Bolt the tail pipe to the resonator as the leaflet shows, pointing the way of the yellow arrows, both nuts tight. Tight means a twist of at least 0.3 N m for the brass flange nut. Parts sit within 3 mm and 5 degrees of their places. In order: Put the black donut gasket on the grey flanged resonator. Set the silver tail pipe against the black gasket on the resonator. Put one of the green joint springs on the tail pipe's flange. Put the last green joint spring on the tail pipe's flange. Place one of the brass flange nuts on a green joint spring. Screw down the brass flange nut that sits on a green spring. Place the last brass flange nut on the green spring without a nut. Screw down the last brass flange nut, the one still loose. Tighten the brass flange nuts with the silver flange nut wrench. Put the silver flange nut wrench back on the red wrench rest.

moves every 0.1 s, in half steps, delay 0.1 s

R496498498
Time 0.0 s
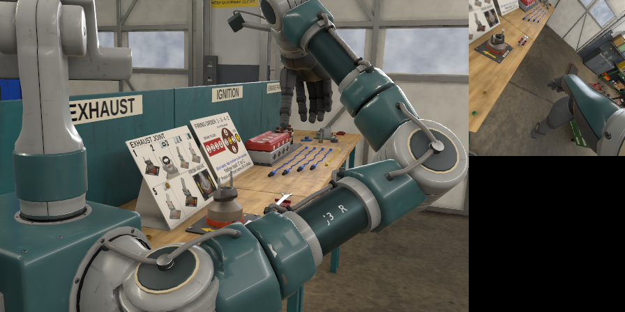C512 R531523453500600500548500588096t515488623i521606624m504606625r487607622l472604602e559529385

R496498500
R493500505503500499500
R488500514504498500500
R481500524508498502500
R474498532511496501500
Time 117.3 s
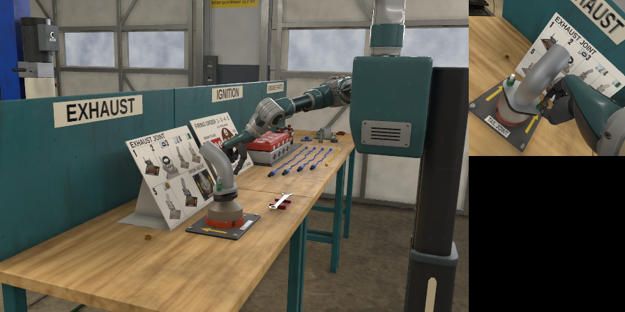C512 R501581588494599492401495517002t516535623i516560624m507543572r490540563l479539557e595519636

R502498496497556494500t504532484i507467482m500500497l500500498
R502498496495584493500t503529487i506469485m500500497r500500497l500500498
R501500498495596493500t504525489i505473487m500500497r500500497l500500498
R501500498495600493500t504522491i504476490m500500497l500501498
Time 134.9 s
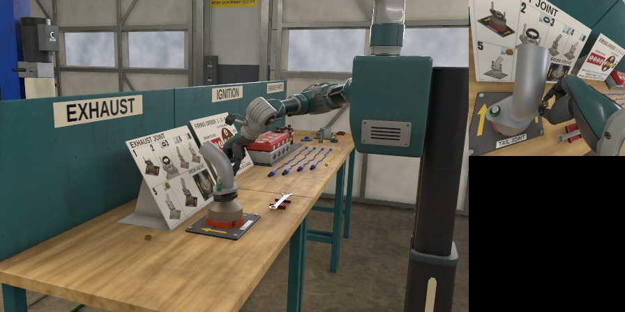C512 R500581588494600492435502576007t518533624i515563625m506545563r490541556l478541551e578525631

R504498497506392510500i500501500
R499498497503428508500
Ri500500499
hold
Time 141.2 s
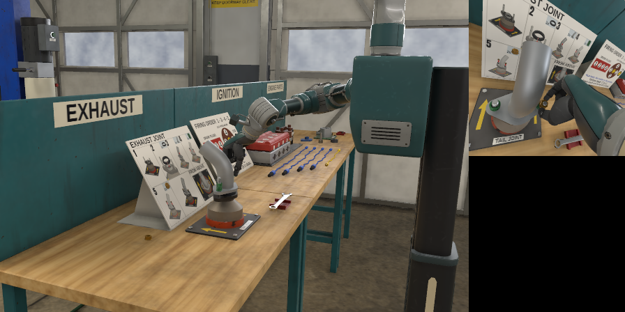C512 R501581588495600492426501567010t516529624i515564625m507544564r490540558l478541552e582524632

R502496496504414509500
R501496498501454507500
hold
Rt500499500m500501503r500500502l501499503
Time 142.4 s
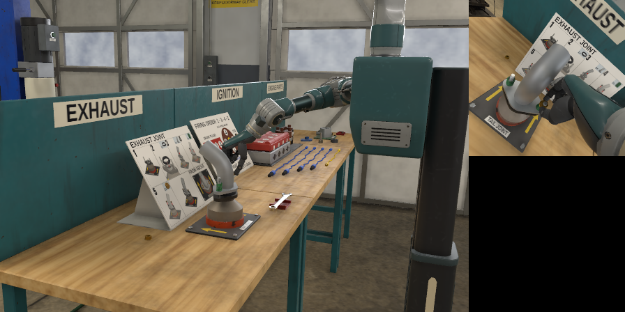C512 R501581588494599492401495516004t515533624i515561625m506544574r490540566l479539559e595519636

R502498496498538495500t503527488i506472487m500500497r500500497
R502498496497574494500t503528487i506471485m500500497r500500497l501501497
R502498496495596493500t503527488i506472486m500500497
R501498498495600493500t503525489i505474488m500500497r500500497l500500498
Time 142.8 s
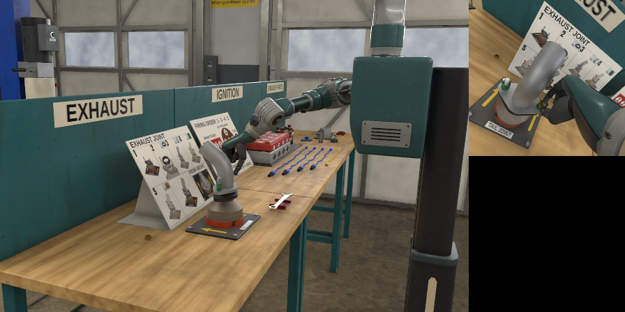C512 R501581588494599491408498540002t515535623i516560625m506544570r490540562l479539556e590521635

R501498498496600491500t503523490i504476489m500500497l500500498
R501498498496594491500t504521491i504479491m500500497r500501497l500500498
R502498496498562495500t504519492i502481492m500500497l500501498
R502498496499526497500t506519493i499482493m500500497l500501498
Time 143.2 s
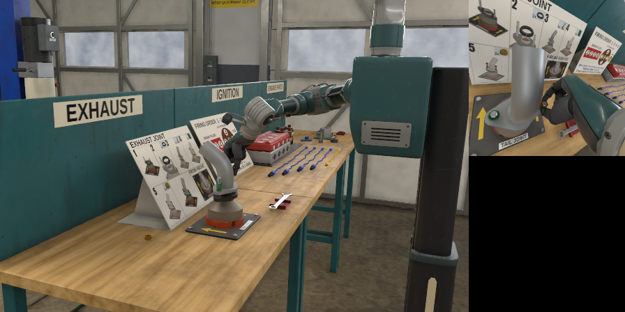C512 R501581588493599492454505589003t513534623i520559624m506544566r490540559l479540553e573527629

Rt508520492i501482492m500501498r499501498
Ri503483493m500501498l500501499
R502500496t505519493i503484494r499501499
Rt501510497i500492497
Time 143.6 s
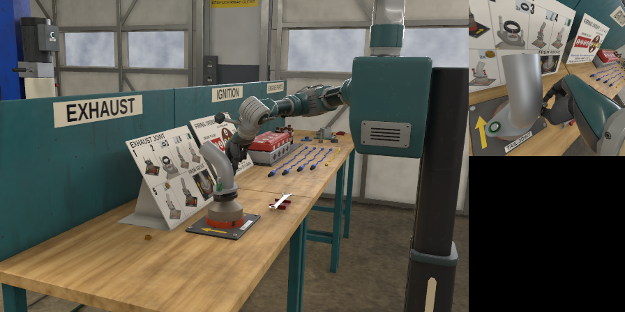C512 R501581588494599492465505593004t516533623i517559624m506545563r490541556l478541551e570527628

R500500496500498500500t499500500i499500500m500499501r501500501l500499500
R500500496502476501500t499499500i499501500
R501500498504440505500t500498500i500501500
R503500499505414507500t500498500i500501500
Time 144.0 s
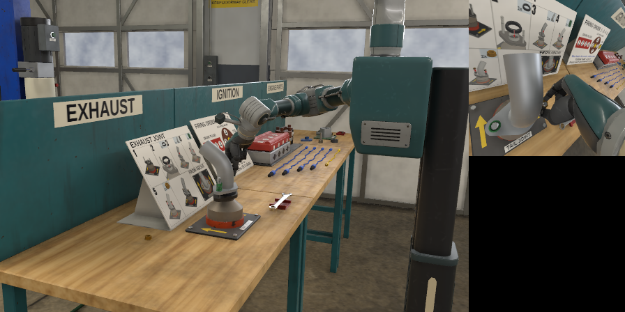C512 R500581588494599492463505593006t515532624i516561625m506545563r490542557l478541551e571527628

R504498497505404507500t500498500i500501500
R502498496505402507500
R500498496506400510500e583470519
R501498498504422509500
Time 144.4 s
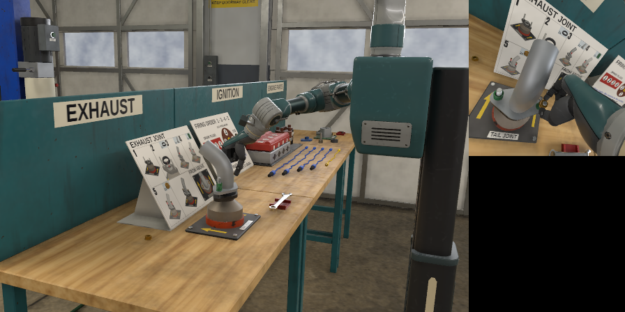C512 R501581588495600492413500550009t515530624i516564625m506544564r491541557l478540551e587523634

R500496500502458505500
Rt500498500m500500502r499499502l501500502
hold
Ri499501500m500499503r499500503l501499502
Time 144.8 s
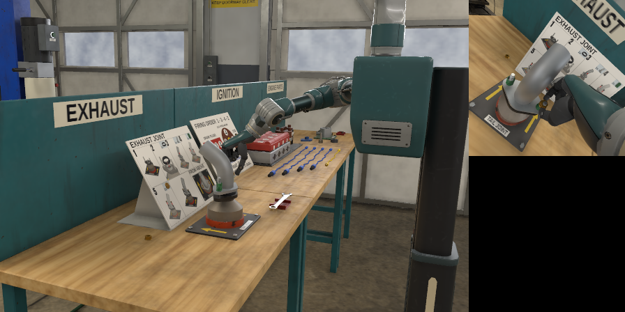C512 R501581588494600492401496516009t515529624i516563625m506544564r491541557l478540552e594519635

Rt500501501i499500501m500500509r500500508l500499507
R502500496t500503501i499498501m500500509
Ri500497500
Rt500504499i500495499r500500501
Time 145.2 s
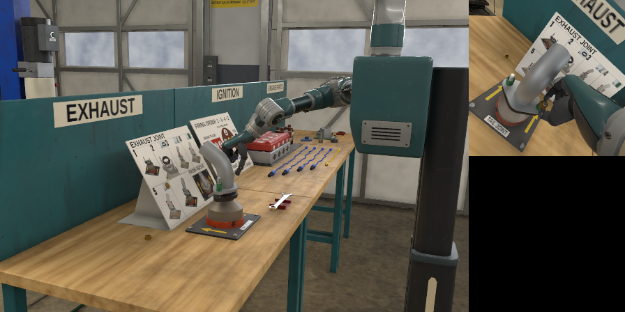C512 R500581588494600492401495516010t515529624i515564626m506543572r490540565l479539558e595519635

R502500496500506500500t501515496i502485495m500500498r500500498l501500498
R502500496497542496500t502521493i504479492m500500497r500500497
R502500496495580493500t502522492i504477491m500500497r500500497
R502498496495604493500t502520492m500500497r500500497l501500497
